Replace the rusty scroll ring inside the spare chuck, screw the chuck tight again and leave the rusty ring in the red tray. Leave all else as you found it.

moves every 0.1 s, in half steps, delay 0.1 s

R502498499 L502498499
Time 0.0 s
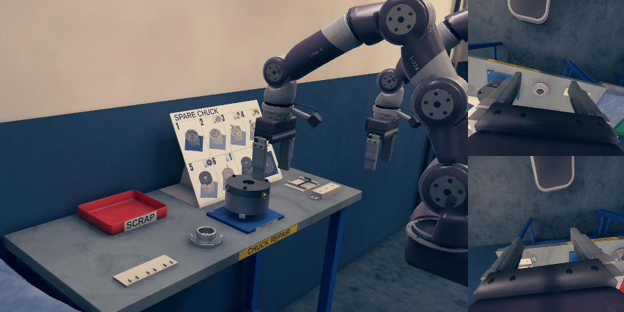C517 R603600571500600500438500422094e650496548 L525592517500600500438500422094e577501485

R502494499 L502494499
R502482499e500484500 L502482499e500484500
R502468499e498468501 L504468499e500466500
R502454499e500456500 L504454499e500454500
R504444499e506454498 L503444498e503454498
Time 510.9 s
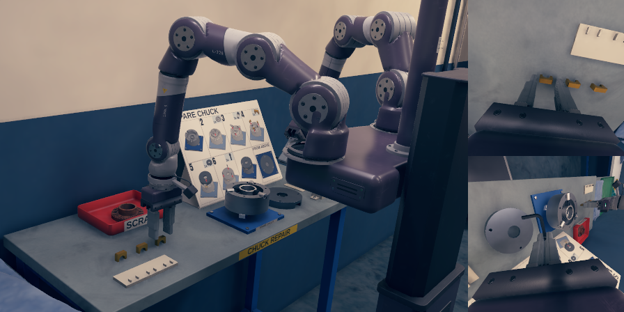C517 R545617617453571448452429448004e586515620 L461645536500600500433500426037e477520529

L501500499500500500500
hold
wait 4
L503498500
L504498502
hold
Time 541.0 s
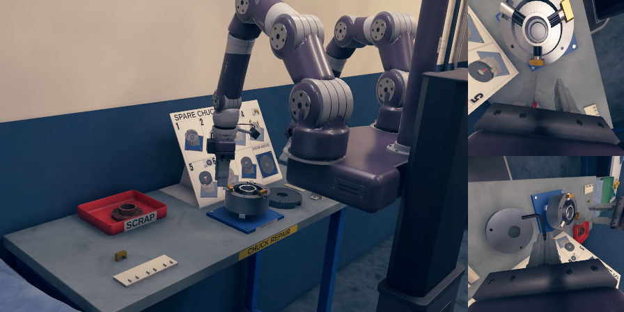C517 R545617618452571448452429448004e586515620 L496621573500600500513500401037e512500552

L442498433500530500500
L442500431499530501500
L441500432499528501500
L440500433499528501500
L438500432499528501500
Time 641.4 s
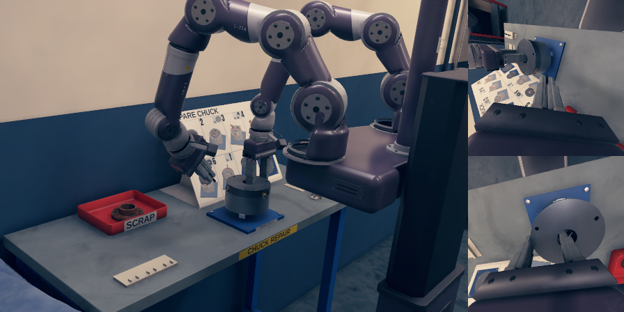C517 R524626593501600500433500426052e554506584 L490610555548571552453571448004e486505517

hold
hold
hold
hold
hold
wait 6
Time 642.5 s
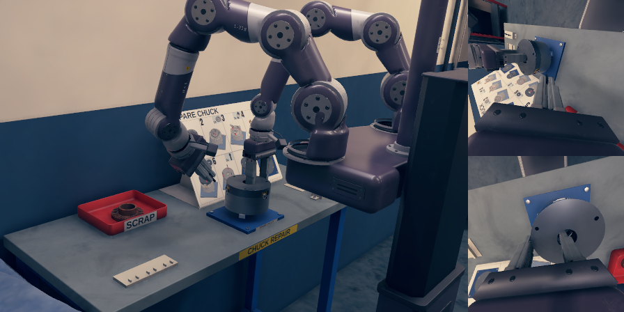C517 R524626593501600500433500426052e554506584 L490610555548571552453571448004e486505517

hold
hold
hold
hold
hold
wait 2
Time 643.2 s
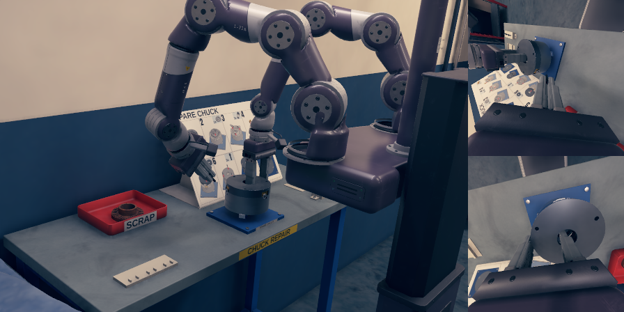C517 R524626593501600500433501426052e553507584 L490610555548571552453571448004e486505517

hold
hold
hold
hold
hold
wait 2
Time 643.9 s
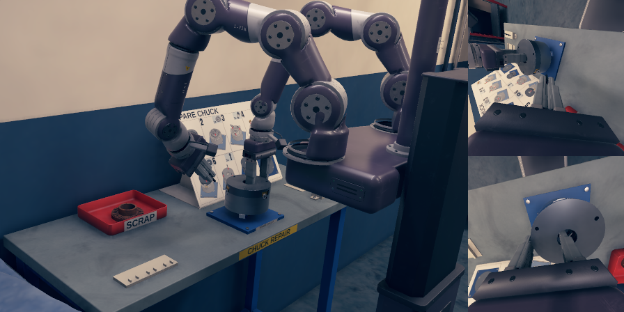C517 R524626593501600500433501426052e554506584 L490610555548571552453571448004e486505517

hold
hold
hold
hold
hold
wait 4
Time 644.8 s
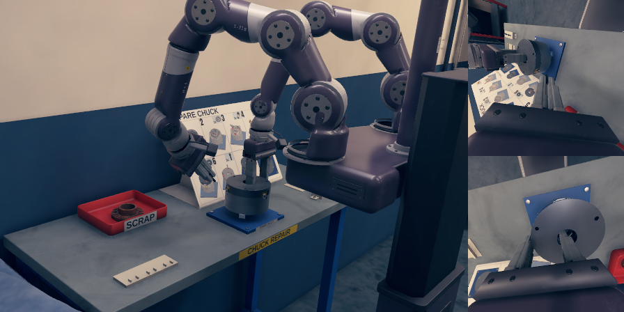C517 R524626593501600500433501426052e554506584 L490610555548571552453571448004e486505517

hold
hold
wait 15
R501496499
hold
R501494501
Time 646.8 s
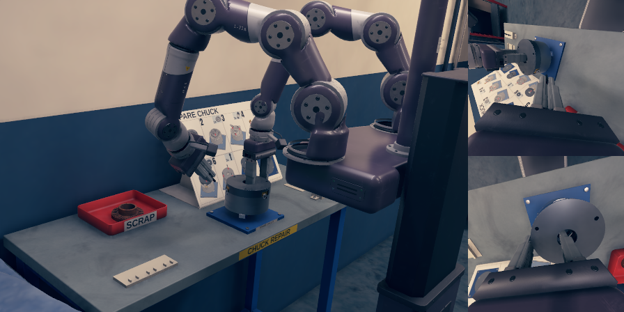C517 R524626593501600500433500426052e554506584 L490610555548571552453571448004e486505517

hold
hold
hold
hold
hold
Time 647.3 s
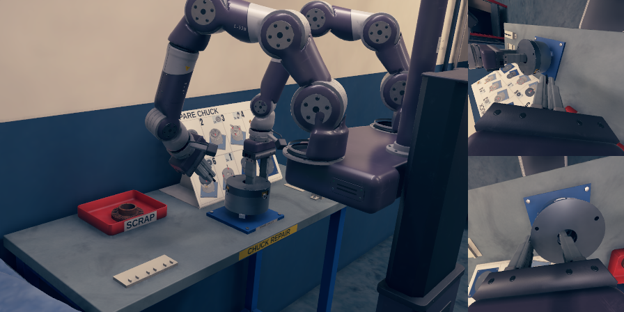C517 R524626593501600500433501426052e554506584 L490610555548571552453571448004e486505517

hold
hold
hold
hold
hold
R503494500500500503500
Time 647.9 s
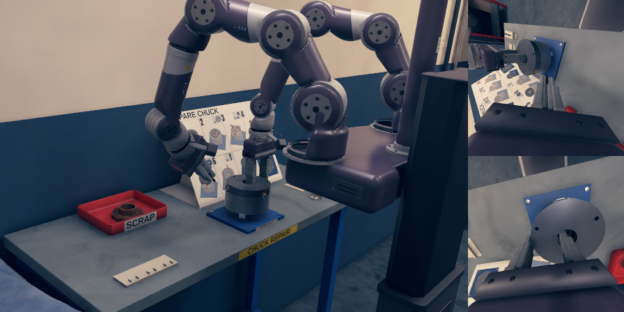C517 R524626593501600500433501426052e553506584 L490610555548571552453571448004e486505517

hold
hold
hold
R501494499
hold
hold
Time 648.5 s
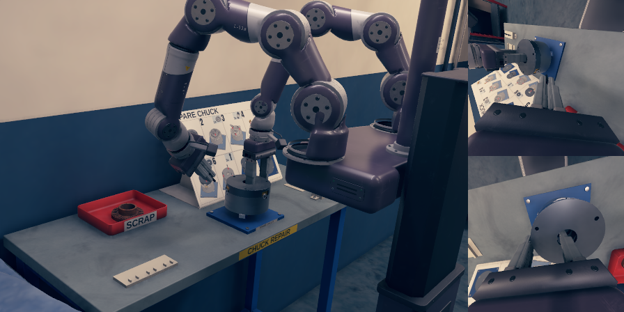C517 R524626593501600501433501426052e554506584 L490610555548571552453571448004e486505517

hold
hold
hold
hold
hold
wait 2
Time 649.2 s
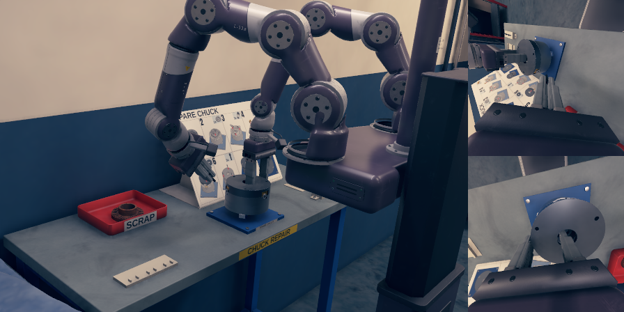C517 R524626593500600500433501426052e554506584 L490610555548571552453571448004e486505517

hold
hold
hold
hold
hold
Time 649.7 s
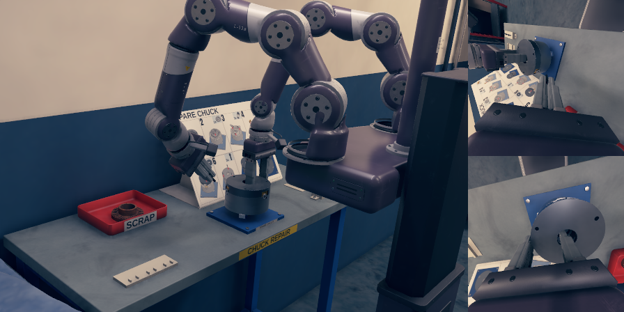C517 R524626593500600501433501426052e554506584 L490610555548571552453571448004e486505517

hold
hold
hold
hold
hold
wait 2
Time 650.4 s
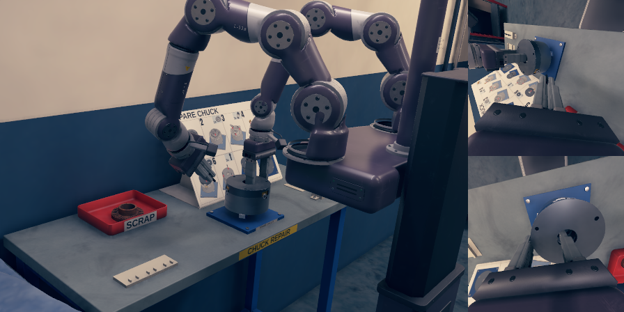C517 R524626593500600501433501426052e554506584 L490610555548571552453571448004e486505517

hold
hold
hold
hold
hold
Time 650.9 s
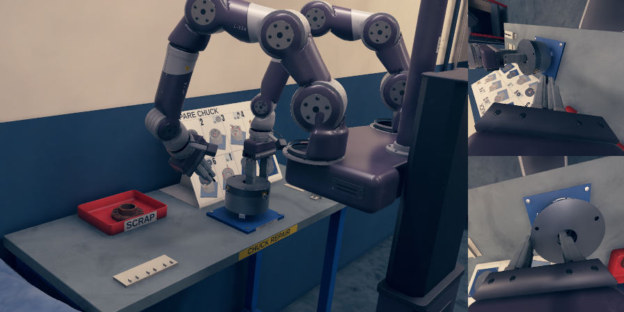C517 R524626593501600501433501426052e554506584 L490610555548571552453571448004e486505517

hold
hold
hold
hold
hold
